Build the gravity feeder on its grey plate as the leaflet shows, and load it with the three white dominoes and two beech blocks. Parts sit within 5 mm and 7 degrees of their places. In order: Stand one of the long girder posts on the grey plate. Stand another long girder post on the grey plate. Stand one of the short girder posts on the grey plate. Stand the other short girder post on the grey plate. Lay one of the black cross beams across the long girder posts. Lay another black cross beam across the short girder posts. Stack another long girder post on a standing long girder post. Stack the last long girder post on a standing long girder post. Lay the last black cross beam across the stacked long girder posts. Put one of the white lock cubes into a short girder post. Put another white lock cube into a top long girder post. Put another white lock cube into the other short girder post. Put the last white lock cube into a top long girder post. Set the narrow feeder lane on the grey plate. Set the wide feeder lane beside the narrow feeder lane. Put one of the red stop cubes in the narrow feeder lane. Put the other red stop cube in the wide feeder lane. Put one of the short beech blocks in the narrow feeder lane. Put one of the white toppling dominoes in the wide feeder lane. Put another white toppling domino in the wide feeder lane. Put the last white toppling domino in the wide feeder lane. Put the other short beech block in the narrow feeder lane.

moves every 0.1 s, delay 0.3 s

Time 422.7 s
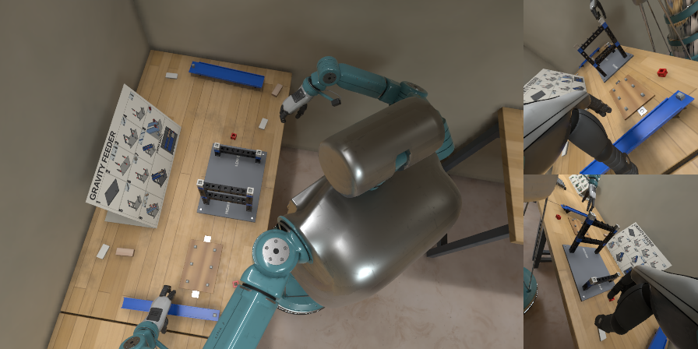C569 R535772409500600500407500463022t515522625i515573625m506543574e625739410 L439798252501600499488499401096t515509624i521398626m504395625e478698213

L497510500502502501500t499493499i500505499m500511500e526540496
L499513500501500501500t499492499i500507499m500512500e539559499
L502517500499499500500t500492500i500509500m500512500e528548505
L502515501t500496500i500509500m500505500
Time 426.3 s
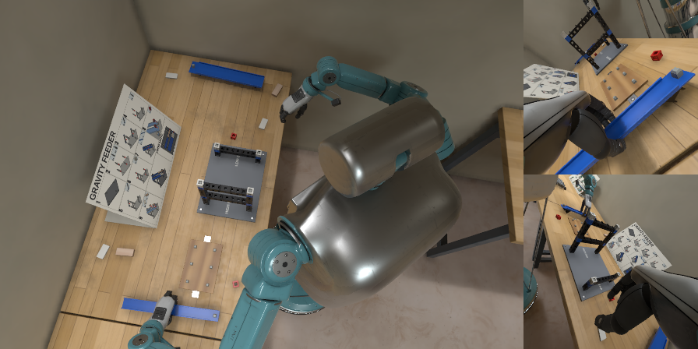C569 R535772409500600500407500463022t515522625i515573625m506543574e625739410 L438815252500600500487500401030t515476624i521432625m504432625e488727216

L500492501
L500492501
L500492501
L500493500
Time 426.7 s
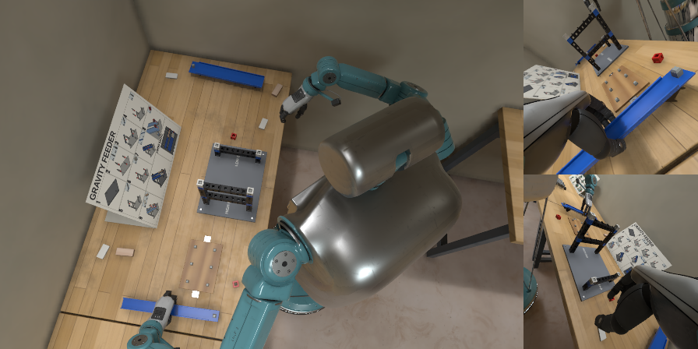C569 R535772409500600500407500463022t515522625i515573625m506543574e625739410 L438812252500600500487500401030t515476624i522432625m504431625e489726215

hold
hold
hold
L499495501
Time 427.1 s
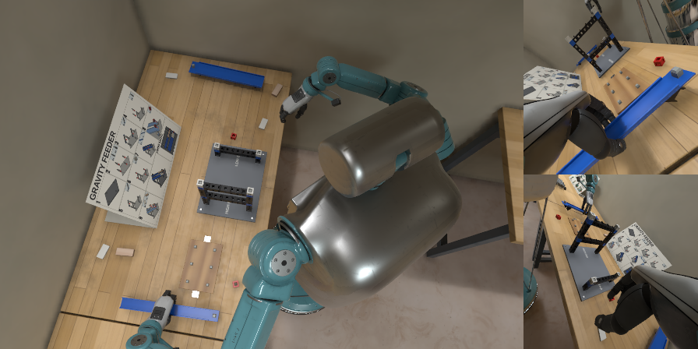C569 R535772409500600500407500463022t515522625i515573625m506543574e625739410 L438809252500600500488500401030t515476624i522432625m504431625e489724214

L498491501
L498486503
L498482504
L497479506
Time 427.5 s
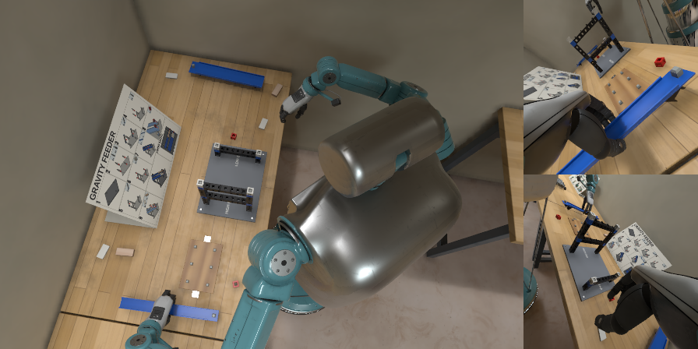C569 R535772409500600500407500463022t515522625i515573625m506543574e625739410 L438808253499600500487500401030t515476624i522432625m504431625e489724214

L496480505500499499500
L496484503
L496488501
L498493501
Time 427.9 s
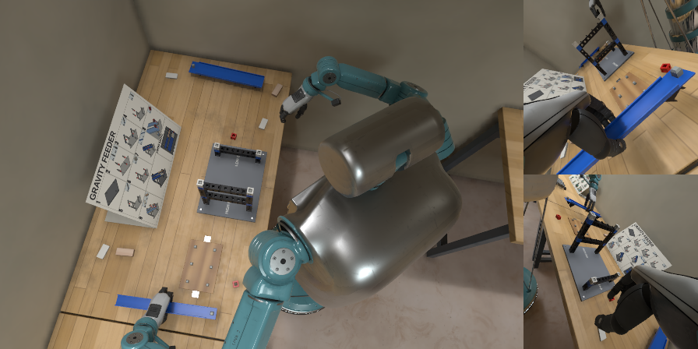C569 R535772409500600500407500463022t515522625i515573625m506543574e625739410 L437800255500600500488500401030t515476624i522432625m504431625e489720212

hold
hold
hold
L498495504500497500500
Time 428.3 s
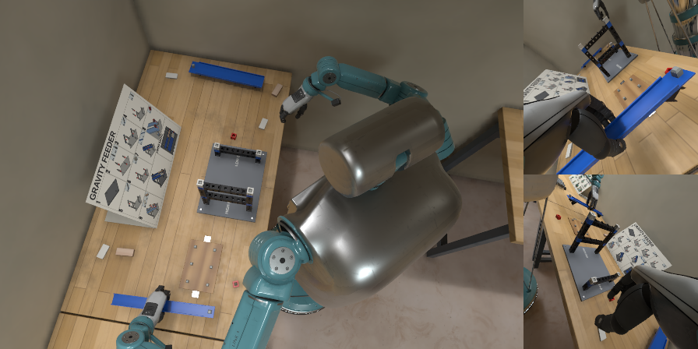C569 R535772409500600500407500463022t515522625i515573625m506543574e625739410 L436796255500600500488500401030t515476624i522432625m504431625e489717212

L497490508500493500500
L495484513500489500500e506496497
L493480517500486500500
L491479520501484500500
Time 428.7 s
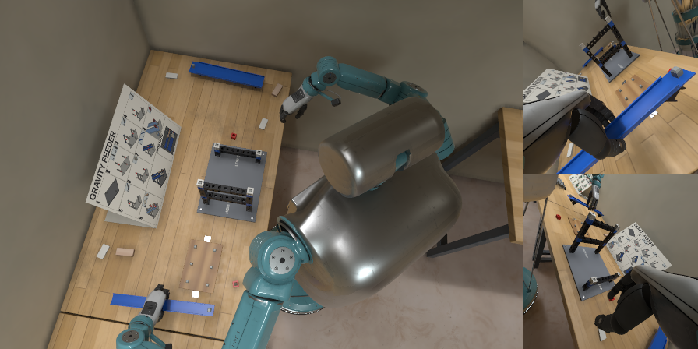C569 R535772409500600500407500463022t515522625i515573625m506543574e625739410 L435795256500600500491500400030t515476624i522432625m504431625e489717212

L490479520501484500500
L489478519500484500500
L489477518500484500500
L490477518500484500500
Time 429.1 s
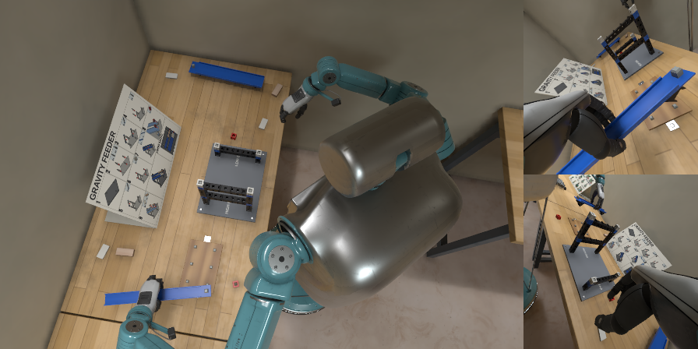C569 R535772409500600500407500463022t515522625i515573625m506543574e625739410 L432787264500600501512501401030t515476624i522432625m504431625e491714210

L490477520500483500500
L492480525500483500500e491489501
L495483531501484500500
L496484535501484500500
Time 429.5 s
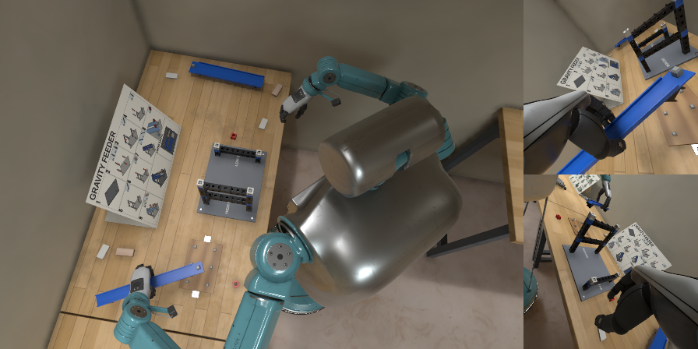C569 R535772409500600500407500463022t515522625i515573625m506543574e625739410 L428777272500600500534500406030t515476624i522432625m504431625e489708209

L497483538500484500500
L498483540500483500500e477503510
L499483541500483500500t501489497
L498483540501483500500
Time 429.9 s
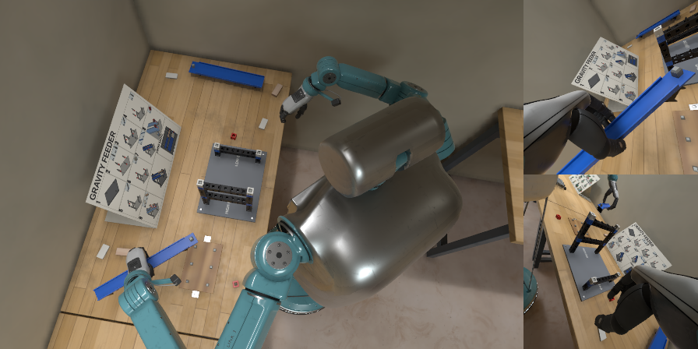C569 R535772409500600500407500463022t515522625i515573625m506543574e625739410 L426770285500600500555500417030t515476624i522432625m504431625e484703210

L497483539501484500500
L498485539501484500500
L499485539500483500500
L502486539499485500500
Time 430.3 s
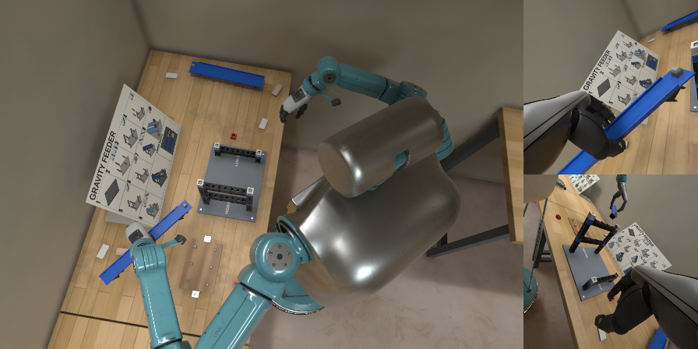C569 R535772409500600500407500463022t515522625i515573625m506543574e625739410 L426763302500600500573500432030t515476624i522432625m504431625e472704217

L506487538498487501500
L513491538496488502500
L518495539495490502500
L519496539495491501500
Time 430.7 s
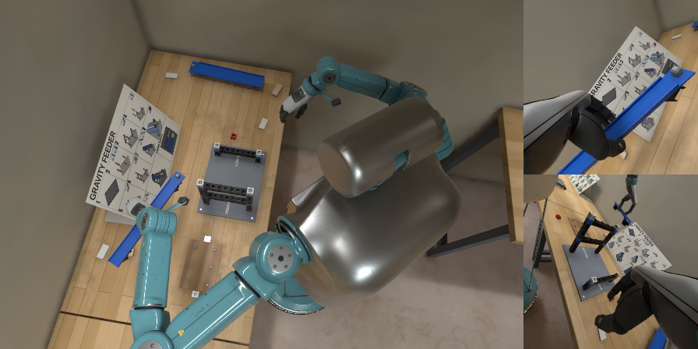C569 R535772409500600500407500463022t515522625i515573625m506543574e625739410 L427757318500600499586500450030t515476624i522432625m504431625e456700230

L519495538495491501500e476478566
L520494538495491501500
L521495539494491501500
L521497540494491501500
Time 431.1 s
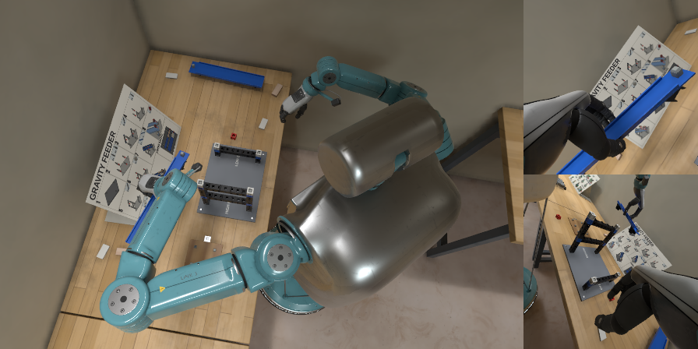C569 R535772409500600500407500463022t515522625i515573625m506543574e625739410 L435754333498600493593499463030t515476624i522432625m504431625e442691254

Re500501500 L521498540494491502500e504487570
L521498538494492502500
L521499534493494502500
L523505528491496501500e517500554
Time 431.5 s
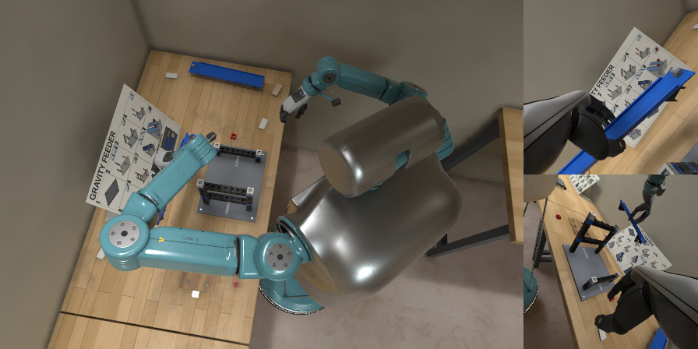C569 R535772409500600500407500463022t515522625i515573625m506543574e625739410 L444753349497599484597499476030t515476624i522432625m504431625e438685284

L525511522488499501500
L526514519487500502500e523505549
L526516518487500502500e526506546
L525516519487500501500e531503545
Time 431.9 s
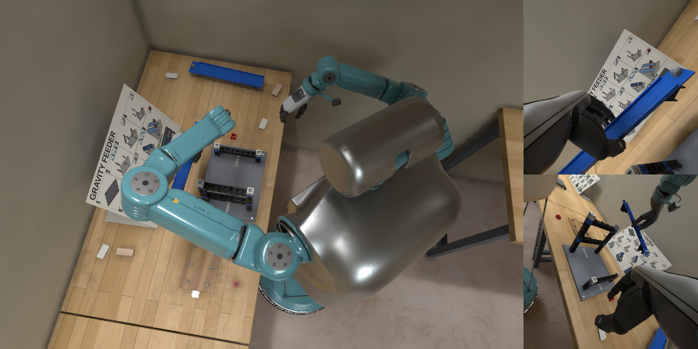C569 R535772409500600500407500463022t515522625i515573625m506543574e625739410 L453754362496596472599499484030t515476624i522432625m504431625e444682309

L524515519487500501500
L524516519488501501500e533514538
L524516517489501501500
L520516510494500501500
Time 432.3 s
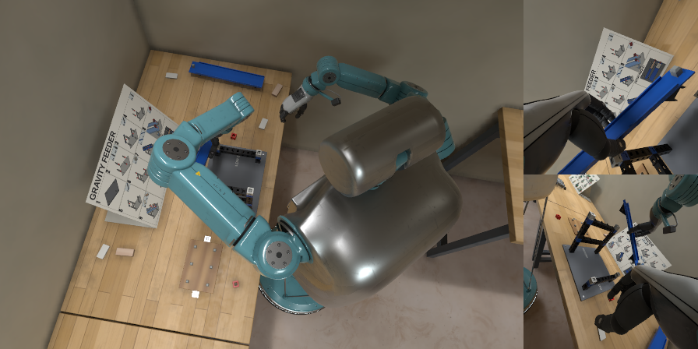C569 R535772409500600500407500463022t515522625i515573625m506543574e625738410 L464760368494588454599499485030t515476624i522432625m504431625e456684328

L516517501
L512518496
L510518497
L506517499
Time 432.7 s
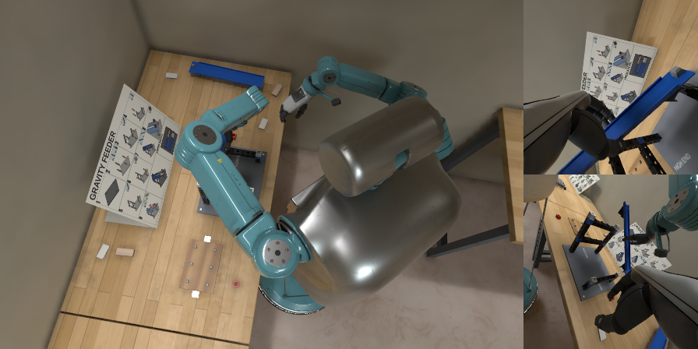C569 R535772409500600500407500463022t515522625i515573625m506543574e625739410 L474767373492582443599499485029t516476624i522432625m504431625e469691341

L502514500
L500511500
L499508501500500500500
hold
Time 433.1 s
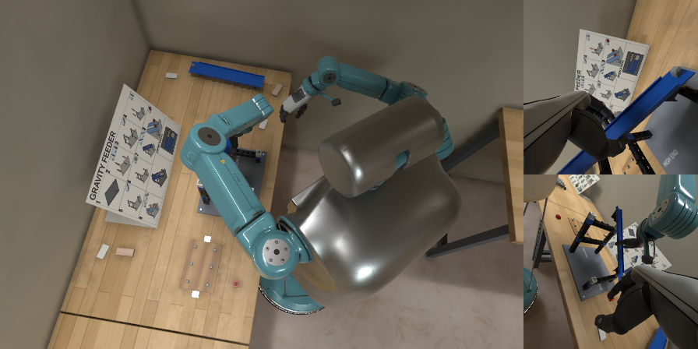C569 R535772409500600500407500463022t515522625i515573625m506543574e625739410 L477774372492582443599499484029t516476624i522432625m504431625e471696343

hold
hold
L500501500499500500500
L500503499
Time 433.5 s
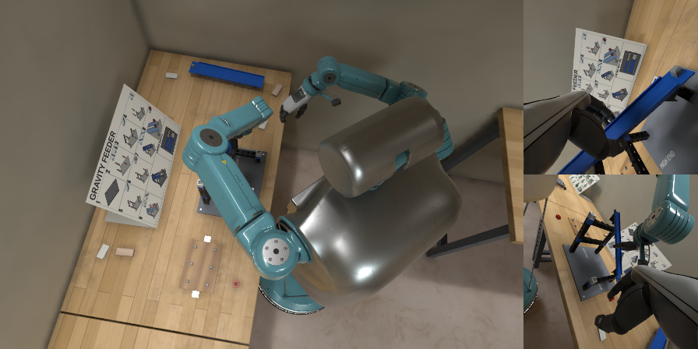C569 R535772409500600500407500463022t515522625i515573625m506543574e625739410 L477777372492582443599499485029t516476624i522432625m504431625e472699343

L500504500499501501500
L499505501499501502500
L499506501498501502500
L499506500
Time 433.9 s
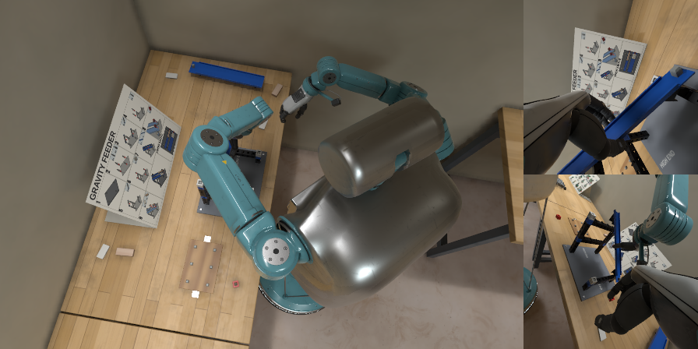C569 R535772409500600500407500463022t515522625i515573625m506543574e625739410 L477778372492581442599499484029t516476624i522432625m504431625e472699343

L500505500e504501503
L500505500
L500504500
L500504500
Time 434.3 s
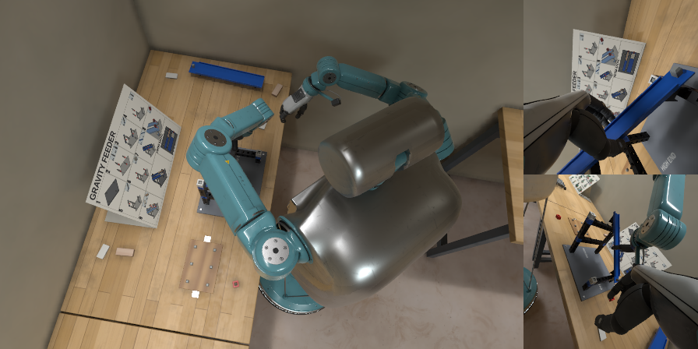C569 R535772409500600500407500463022t515522625i515573625m506543574e625739410 L476780372489580441599501483029t516476624i522432625m504431625e474701344

hold
hold
hold
L501501501500500501500
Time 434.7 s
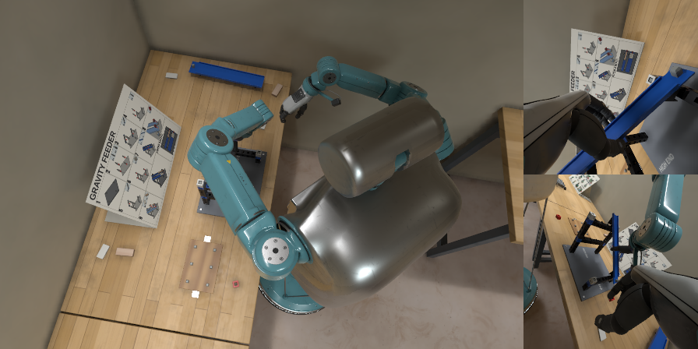C569 R535772409500600500407500463022t515522625i515573625m506543574e625739410 L476782372489580441599501483029t516476624i522432625m504431625e475702345

Le501506500
L501502501
L500502500e499508498
L501503500500501500500
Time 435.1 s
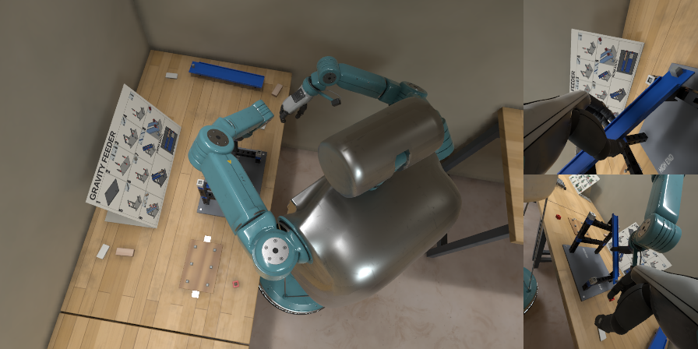C569 R535772409500600500407500463022t515522625i515573625m506543574e625739410 L477782372489580441599502483029t516476624i522432625m504431625e475702345

L500504500
L500505500
L499504500
L500504500
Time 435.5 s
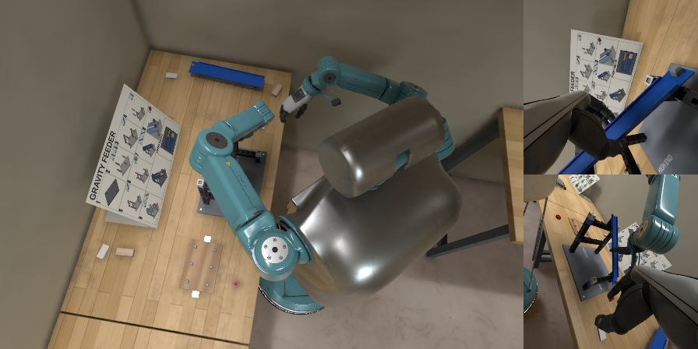C569 R535772409500600500407500463022t515522625i515573625m506543574e625739410 L477783372488580441598502483029t516476624i522432625m504431625e475705344

L500503501
L500503501
Le500506499
L500501500
